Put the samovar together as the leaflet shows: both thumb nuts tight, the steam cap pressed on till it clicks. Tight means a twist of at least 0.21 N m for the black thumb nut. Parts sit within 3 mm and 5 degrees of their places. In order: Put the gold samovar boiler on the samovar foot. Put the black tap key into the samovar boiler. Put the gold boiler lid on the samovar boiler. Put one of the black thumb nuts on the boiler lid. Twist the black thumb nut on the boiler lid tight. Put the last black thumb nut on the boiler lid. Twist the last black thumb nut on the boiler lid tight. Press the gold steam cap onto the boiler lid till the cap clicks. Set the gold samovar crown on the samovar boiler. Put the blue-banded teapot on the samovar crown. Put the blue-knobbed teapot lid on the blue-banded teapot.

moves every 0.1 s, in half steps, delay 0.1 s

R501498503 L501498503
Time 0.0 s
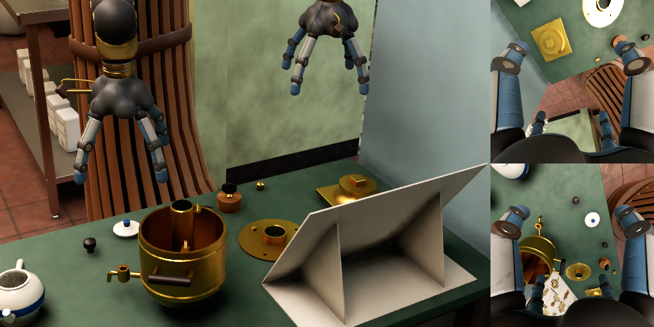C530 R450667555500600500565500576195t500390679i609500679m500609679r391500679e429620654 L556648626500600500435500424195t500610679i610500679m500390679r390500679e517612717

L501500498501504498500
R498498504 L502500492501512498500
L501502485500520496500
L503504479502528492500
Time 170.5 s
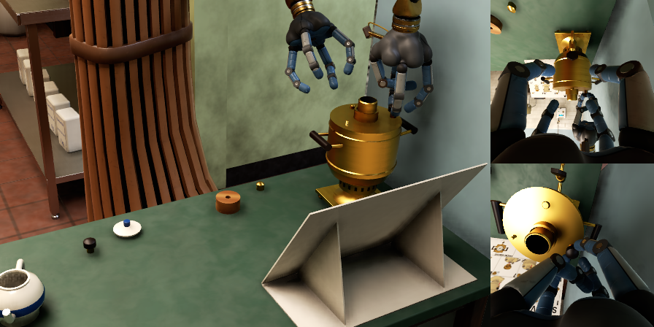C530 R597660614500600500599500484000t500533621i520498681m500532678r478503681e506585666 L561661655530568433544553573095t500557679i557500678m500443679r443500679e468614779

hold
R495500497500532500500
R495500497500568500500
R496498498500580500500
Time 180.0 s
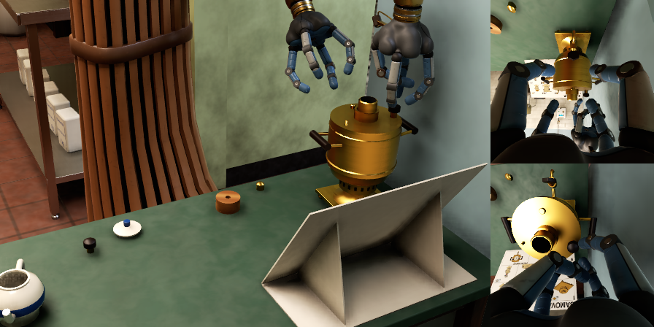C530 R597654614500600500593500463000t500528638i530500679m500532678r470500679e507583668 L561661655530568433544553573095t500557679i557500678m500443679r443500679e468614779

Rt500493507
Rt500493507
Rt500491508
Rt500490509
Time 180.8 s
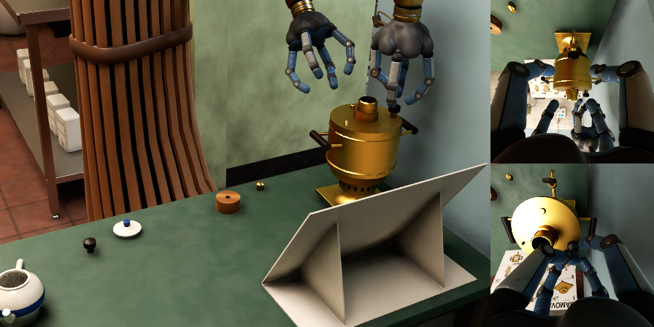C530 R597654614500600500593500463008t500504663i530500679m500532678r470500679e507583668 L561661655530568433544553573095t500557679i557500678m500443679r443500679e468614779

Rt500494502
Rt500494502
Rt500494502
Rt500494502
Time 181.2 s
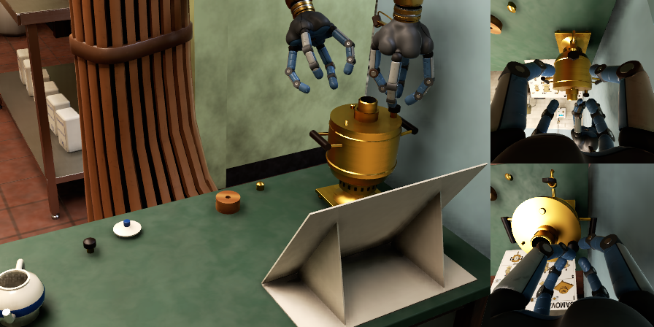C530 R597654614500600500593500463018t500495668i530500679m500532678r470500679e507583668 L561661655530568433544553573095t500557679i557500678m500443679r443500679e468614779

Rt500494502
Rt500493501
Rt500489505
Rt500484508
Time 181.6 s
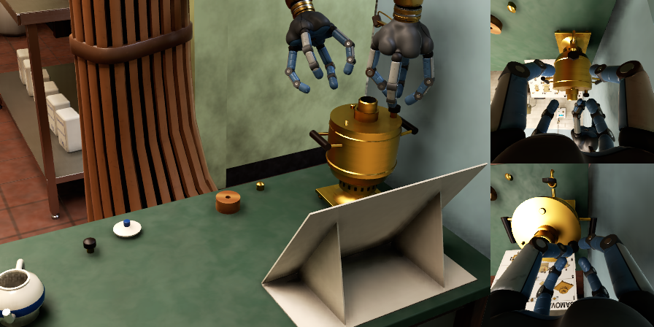C530 R597654614500600500593500463026t500487670i530500679m500532678r470500679e507583668 L561661655530568433544553573095t500557679i557500678m500443679r443500679e468614779

Rt500487507
hold
hold
hold
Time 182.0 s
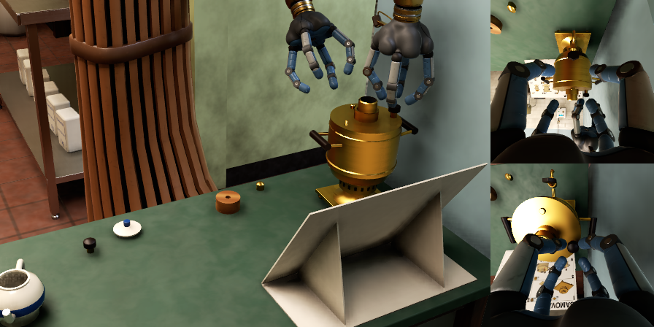C530 R597654614500600500593500463042t500471678i530500679m500532678r470500679e507583668 L561661655530568433544553573095t500557679i557500678m500443679r443500679e468614779

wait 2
R500504500m500499500
R500512500501500498500m500498500
R500516500
R497516501
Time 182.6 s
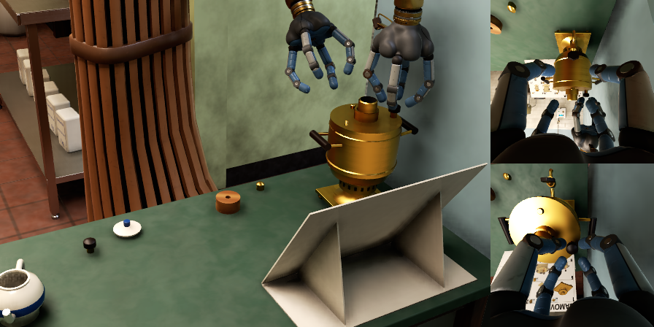C530 R597656614500600501593500463041t500471678i530500679m500531678r470500679e507583668 L561661655530568433544553573095t500557679i557500678m500443679r443500679e468614779

R497516501
R496514500
R496508500
hold
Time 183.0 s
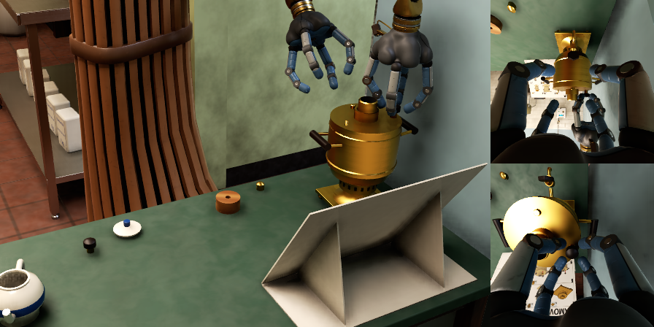C530 R597660614500600501593500463040t500471679i530500679m500530678r470500679e507584667 L561661655530568433544553573095t500557679i557500678m500443679r443500679e468614779

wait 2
Rt500504500i495500500m500496500r505500500
hold
Rt500504500i495500500m500496500r505500500
Rt500504500i495500500m500496500r505500500
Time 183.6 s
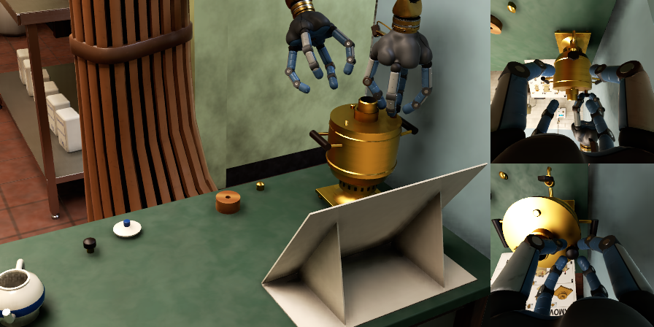C530 R597660614500600501593500463034t500474679i527500679m500528678r473500679e506584667 L561661655530568433544553573095t500557679i557500678m500443679r443500679e468614779

Rt500504500i495500500m500496500r505500500
Rt500504500i495500500m500496500r506500500
Rt500504500i495500500m500496500r500500499
Rt500504500i499500500m500501500
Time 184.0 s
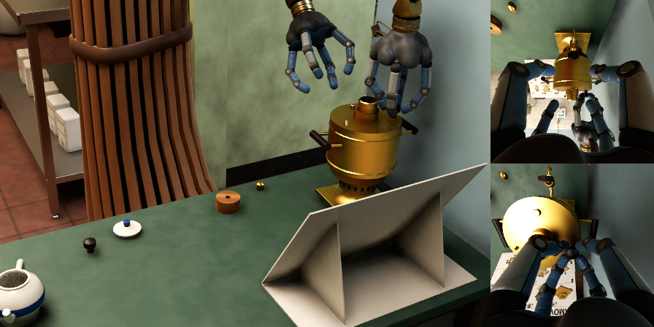C530 R597660614500600501593500463026t500478679i522500679m500524679r477500680e506584667 L561661655530568433544553573095t500557679i557500678m500443679r443500679e468614779

Rt500508496i486500493m500488494r516500492
Rt500514491i476500486m500477487r527500486
Rt500516490i474500484m500474485r529500484
Ri475500484m499476486
Rt500515491r527501485
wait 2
R497498501500508500500
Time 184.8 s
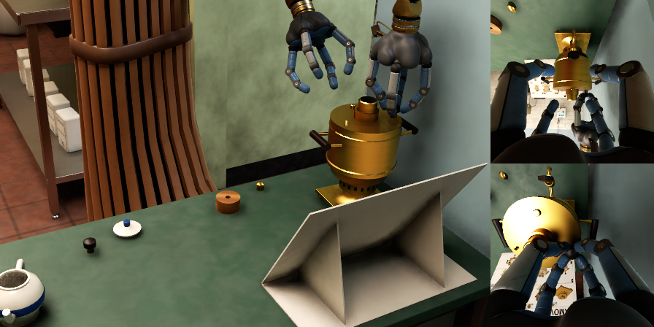C530 R597660614500600500593500463021t500481678i519500679m500522678r479499679e506584667 L561661655530568433544553573095t500557679i557500678m500443679r443500679e468614779

R497498501500516500500
R497498501500518500500
R499498502501516498500
R499498502501510498500t500516490i473502483m497475485r528499483
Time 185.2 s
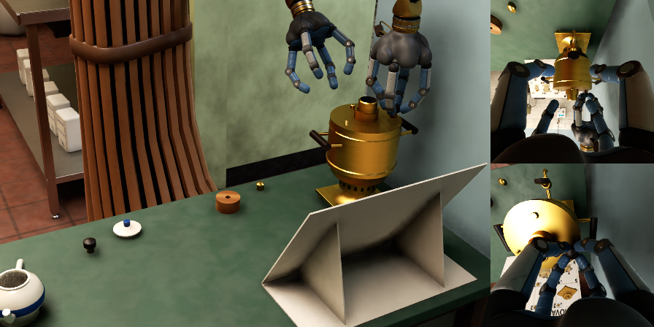C530 R597660614500600500589500455021t500481678i519499679m502522678r479501679e507584667 L561661655530568433544553573095t500557679i557500678m500443679r443500679e468614779

Rt500518488i470503480m496472482r531499480
R497498501500502500500t500521487i467503477m496469479r534499478
Rt500522486i466503475m496467478r535499476
Rt500521486
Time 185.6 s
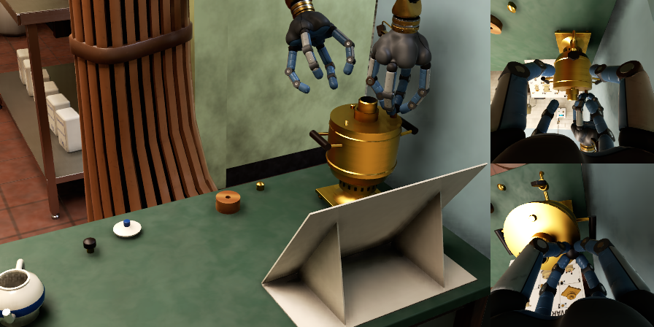C530 R597660614501600500587500450020t500481678i519499679m502521678r479501679e506584668 L561661655530568433544553573095t500557679i557500678m500443679r443500679e468614779

hold
R499498502500510500500
R499498502500520500500
R497498501503522499500i466504476m495468478r535498477
R497498501503522499500
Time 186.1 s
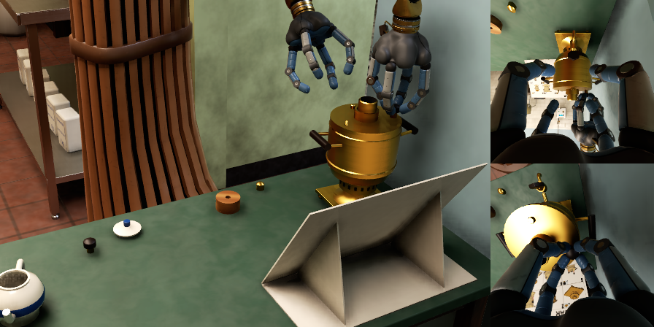C530 R597660614500600500583500445020t500481677i519499678m502521678r479501679e507584668 L561661655530568433544553573095t500557679i557500678m500443679r443500679e468614779

R499498502500514500500
hold
hold
R497498501501508498500i466505476m494468478r535497477e510492503
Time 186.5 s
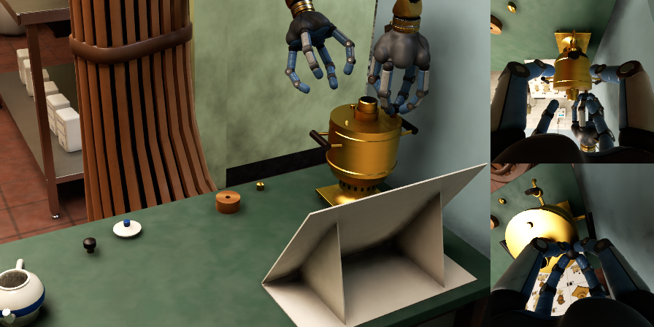C530 R597660614500600500577500437020t500481677i519499678m502521678r479501679e507583668 L561661655530568433544553573095t500557679i557500678m500443679r443500679e468614779

R497498501501516498500
R497498501500518500500
R497498501502518501500
R497498501502518501500
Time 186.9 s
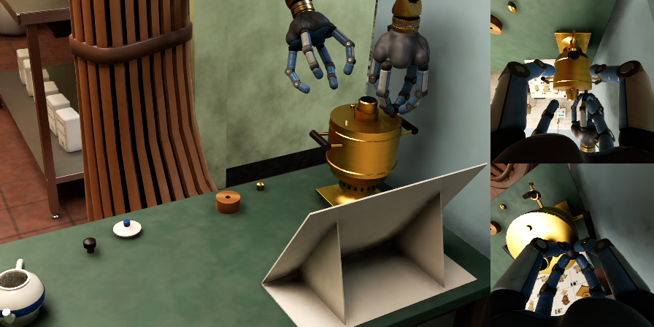C530 R597660614500600500572500430020t500481677i519499678m502521678r479501679e508582670 L561661655530568433544553573095t500557679i557500678m500443679r443500679e468614779

R497498501501516498500i466506476m493467478
R497498501501510498500
hold
hold
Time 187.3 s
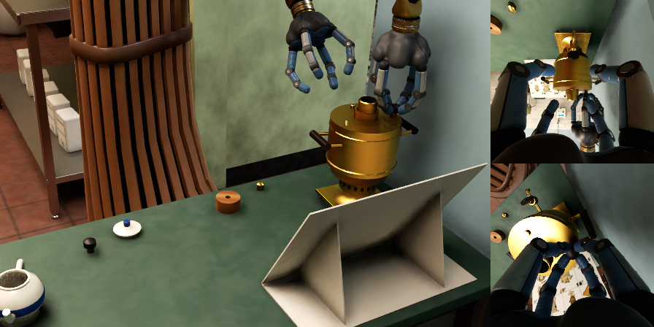C530 R597660614501600500564500423020t500481677i519499678m502521678r479501679e508582670 L561661655530568433544553573095t500557679i557500678m500443679r443500679e468614779

R497498501500502500500t500516491i473504483m496475485r527497484
Rt500506497i490502495m498491495r510499495
Rt500499500i501500500m500501500r499500500
Rt500499500i501500500r499500500
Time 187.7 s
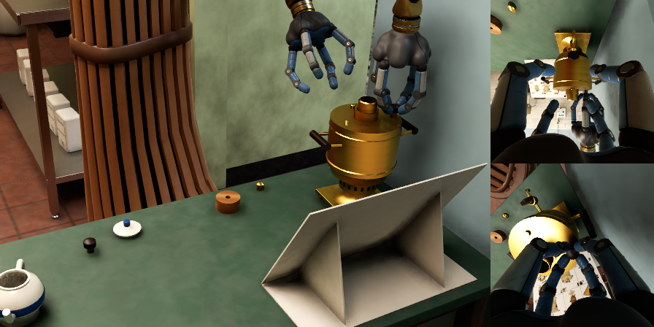C530 R597660614500600500564500423022t500481678i520499679m502522678r479501679e508582670 L561661655530568433544553573095t500557679i557500678m500443679r443500679e468614779

Rt500498500i501500500m500501500r499500500
Rt500498499i502500499m500501499r499500499
Rt500494499i507501499m499505499r495499499
Rt500494500i507501500m498507500r494499499
Rt500495501m498505501r495499500
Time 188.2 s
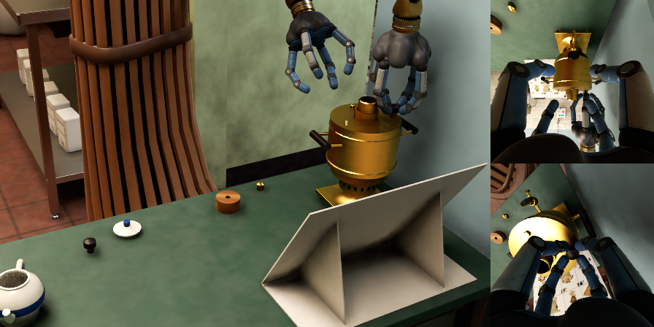C530 R597660614500600500564500423029t500477677i523499678m502525678r475501679e508582670 L561661655530568433544553573095t500557679i557500678m500443679r443500679e468614779

Rm499501501r498500500
Rt500499501
hold
hold
R498498499500472500500
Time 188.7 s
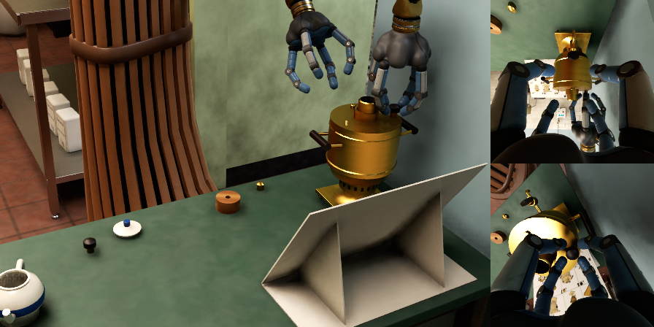C530 R597660614500600500563500423038t500472679i528499679m500529678r471500678e508582670 L561661655530568433544553573095t500557679i557500678m500443679r443500679e468614779

R498496499500444500500
R496498498500436500500
R494498499501440498500
R496500500501462498500
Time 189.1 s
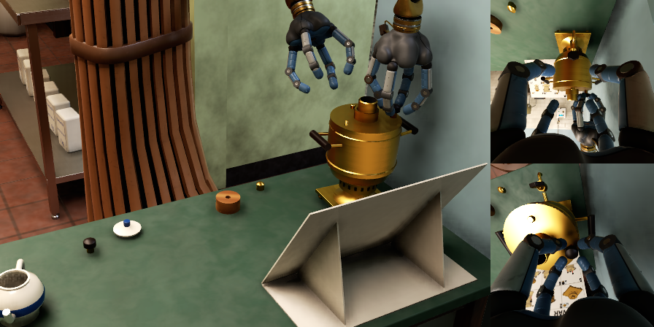C530 R597660614500600500588500453038t500472679i528500679m500529678r471500678e507583668 L561661655530568433544553573095t500557679i557500678m500443679r443500679e468614779

R497498501
hold
R497498501500500500500
hold
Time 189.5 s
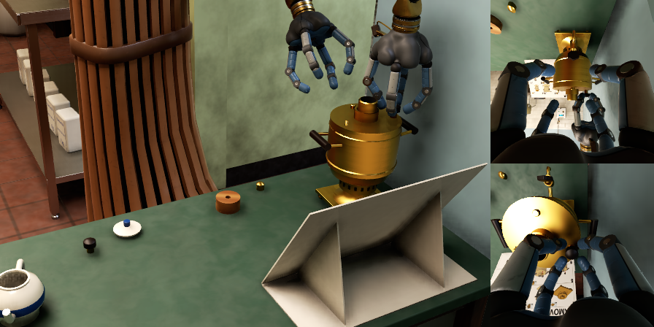C530 R597660614501600500593500463038t500472679i528500679m500529678r471500678e506584667 L561661655530568433544553573095t500557679i557500678m500443679r443500679e468614779

R496498498t500502500i498500500m500498500r502500500
Rt500505500i496500500m500496500r504500500
Ri495500500m500496500
Rt500505500i495500500m500496500r504500500
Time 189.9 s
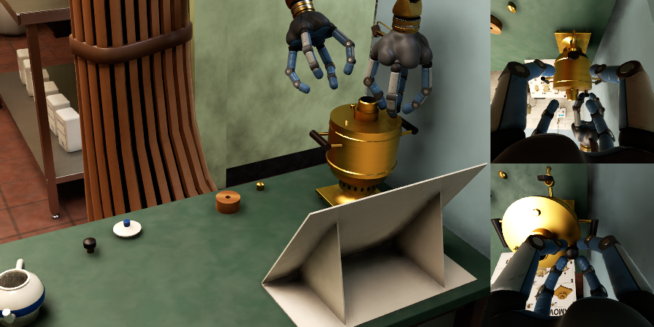C530 R597660614500600500593500463032t500475679i526500679m500526679r473500678e506584667 L561661655530568433544553573095t500557679i557500678m500443679r443500679e468614779

Rt500505500i495500500m500496500r504500500
Rt500505500i495500500m500495500r504500500
Rt500499500i495500500m500495500r504500500
Rt500502499i498500499m500498499r501500499
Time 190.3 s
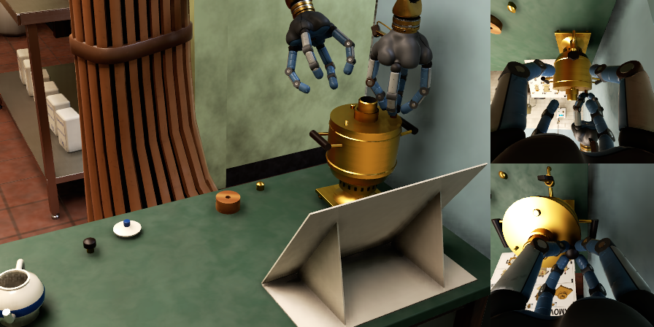C530 R597660614501600500593500463024t500479680i521500680m500523680r477500679e506584667 L561661655530568433544553573095t500557679i557500678m500443679r443500679e468614779

Rt500511494i486500492m500486492r514500492
Rt500521489i474501483m500474484r526500484
Rt500525484i466501476m500466476r534500477
Ri467500477m500467477
Rr532499478
Rt500523485
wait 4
R497494501
hold
hold
R498494499500508500500
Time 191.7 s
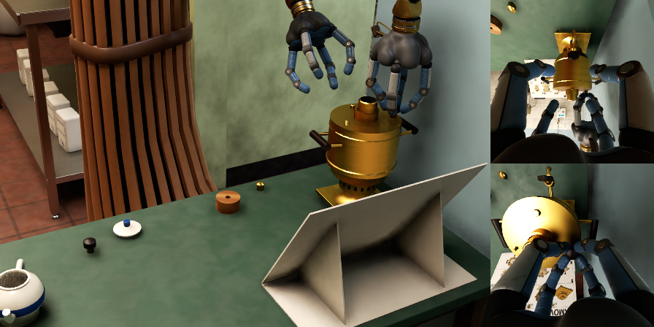C530 R597661614500600500593500463020t500481678i519500678m500521678r479501678e506584667 L561661655530568433544553573095t500557679i557500678m500443679r443500679e468614779

R498494499500516500500
R498494499500518500500
R497494501500518500500
R499494502500518500500i467502477m497467477r532497479
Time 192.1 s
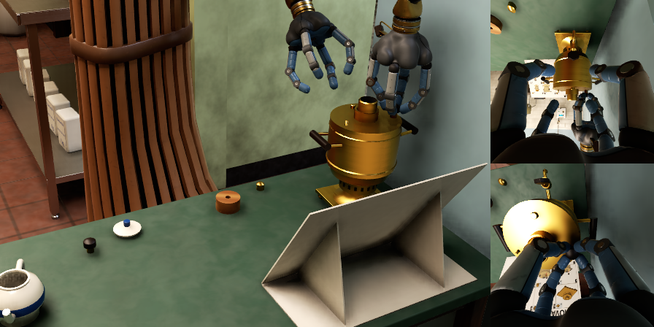C530 R597661614500600501589500455020t500481678i519499678m502521678r479502677e507584667 L561661655530568433544553573095t500557679i557500678m500443679r443500679e468614779

R499494502500518500500
R497494501499512497500
Ri467504477m494467478r531494480
R499494502500502500500
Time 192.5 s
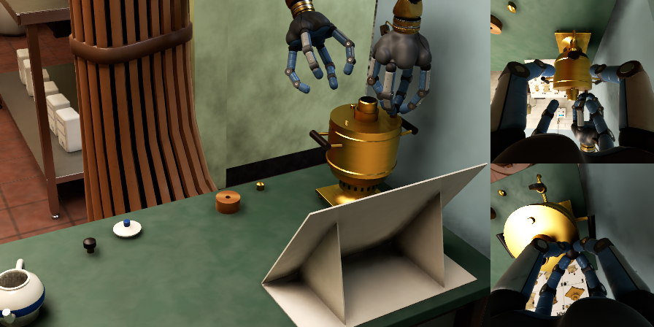C530 R597661614500600501584500445020t500481678i519497678m503521678r479503677e507584668 L561661655530568433544553573095t500557679i557500678m500443679r443500679e468614779

hold
Ri467505477m493467478r531493479
hold
R497494501500508500500
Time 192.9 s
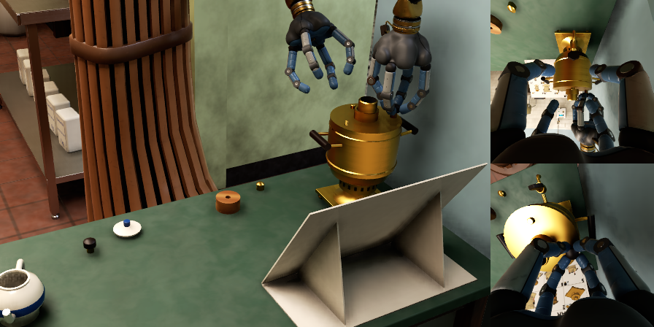C530 R597661614500600501583500445020t500481678i519497678m503521678r479503677e507583667 L561661655530568433544553573095t500557679i557500678m500443679r443500679e468614779

R497494501500516500500i467506477m492467478r531492479
R499494502500520500500e508488506
R498496504499520497500
R498496504499520497500i467507477r531491479
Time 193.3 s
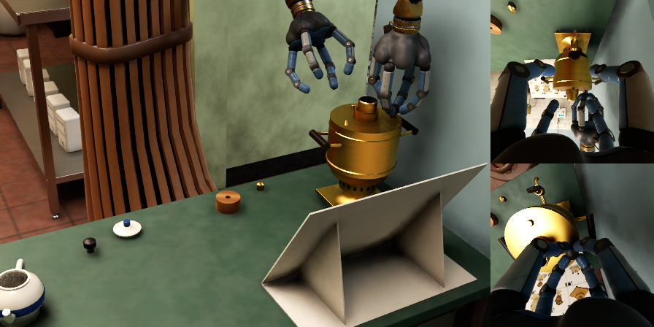C530 R597661614500600501578501437020t500481678i519498678m503521678r479502677e508582668 L561661655530568433544553573095t500557679i557500678m500443679r443500679e468614779

R496494503500518500500
R498496504500512500500
Ri467508477m491467477r531490479
hold
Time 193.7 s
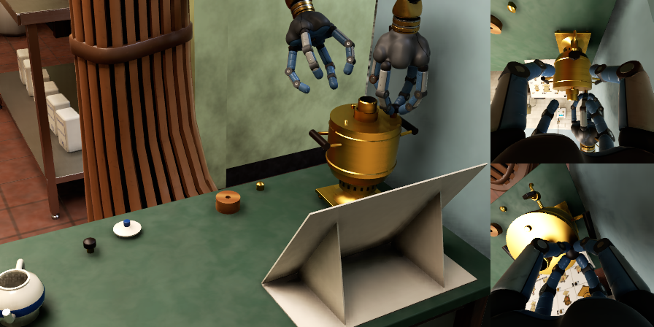C530 R597661614500600500571500429020t500481678i519498678m503521678r479502677e508582669 L561661655530568433544553573095t500557679i557500678m500443679r443500679e468614779

hold
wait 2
Rt501523485i467509477m490467477r532489479
hold
hold
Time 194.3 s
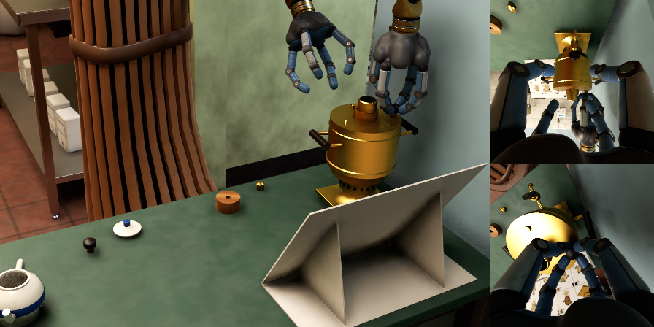C530 R597661614501600500571500429020t500481678i519498678m502521678r479502678e508582669 L561661655530568433544553573095t500557679i557500678m500443679r443500679e468614779

R496494503500512500500
R498494504500520500500t501523485i468510477m489467477r532488478
R498494504500516500500
hold
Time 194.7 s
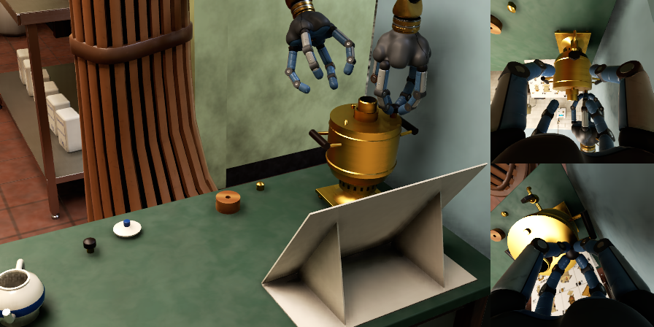C530 R597661614500600500565500424020t500481678i519498678m502521678r479502678e508582670 L561661655530568433544553573095t500557679i557500678m500443679r443500679e468614779

hold
Rt501518490i475504484m496474484r526495484
Rt500506497i491503496m497491496r509496496
Rt500499500i501500500m499500500r499500500
Rt500499500m499501500
Rt500498499i502500499m500501499r499499499
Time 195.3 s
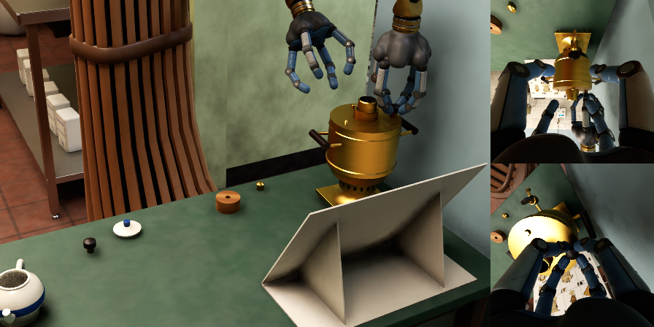C530 R597660614500600500564500423023t500480679i519498679m502522679r477503679e508582670 L561661655530568433544553573095t500557679i557500678m500443679r443500679e468614779

Ri502500500m500501499r499499499
Rt500494500i507501500m500505499r496498499
Rt500494501i507501501m499506500r495498500
Rt500495501i506501501
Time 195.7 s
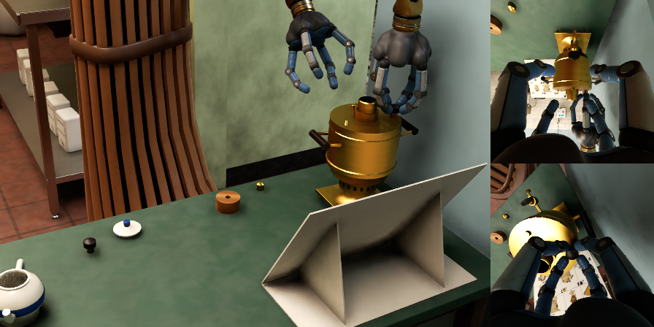C530 R597660615500600500563500423029t500477678i522498678m502525678r474502678e508582670 L561661655530568433544553573095t500557679i557500678m500443679r443500679e468614779

Ri503501501m499501501r499499501
hold
Rt500499500i501501500m499499500
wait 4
R496500498
hold
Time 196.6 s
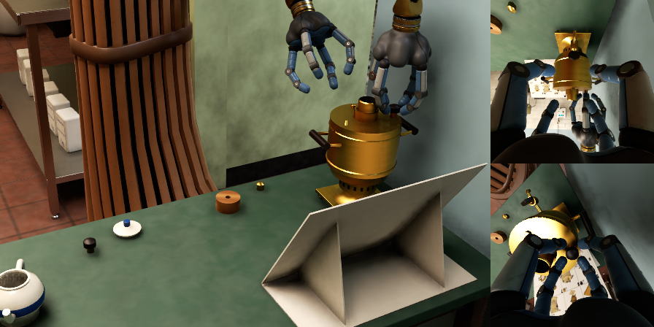C530 R597660614500600500563500422038t500471679i528500679m500529679r471500679e508582670 L561661655530568433544553573095t500557679i557500678m500443679r443500679e468614779

hold
hold
R497498501501474498500
R496498500501448498500
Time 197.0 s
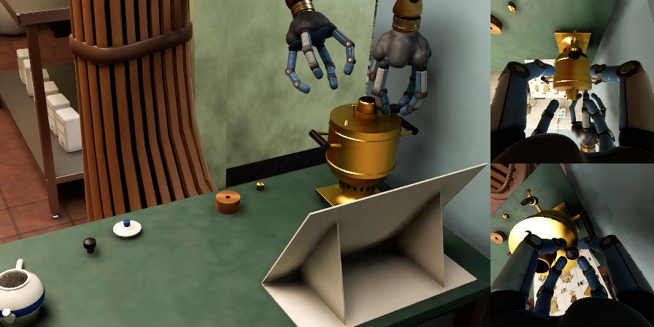C530 R597660614500600500565500424038t500471679i528500679m500529679r471500679e508582670 L561661655530568433544553573095t500557679i557500678m500443679r443500679e468614779

R496498500500438500500
R496498498500442500500
R496500498500466500500
hold
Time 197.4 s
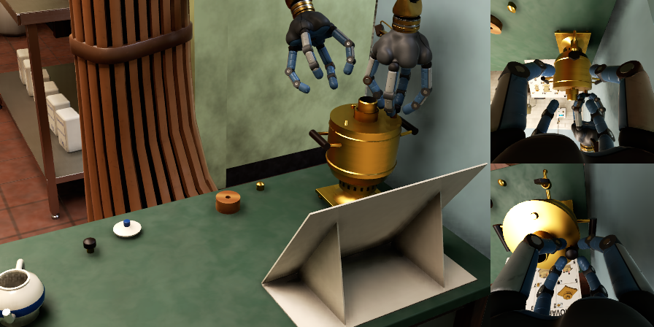C530 R597660614500600500591500458038t500471679i529500679m500529679r471500679e507584667 L561661655530568433544553573095t500557679i557500678m500443679r443500679e468614779

hold
R497496501500500500500
hold
Rt500503500i497500500m500497500r503500500
Rt500505500i495500500m500495500r505500500
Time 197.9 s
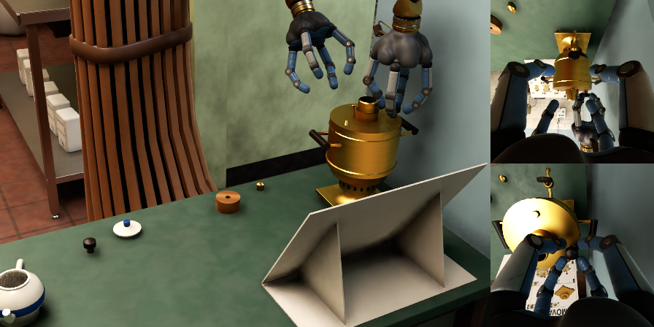C530 R597660614500600500592500460038t500471679i529500679m500529679r471500679e506584667 L561661655530568433544553573095t500557679i557500678m500443679r443500679e468614779

Rt500505500i495500500m500495500r505500500
Rt500505500i495500500m500495500r506500500
Rt500505500i495500500m500495500r503500500
Rt500505500i495500500m500495500r500500499
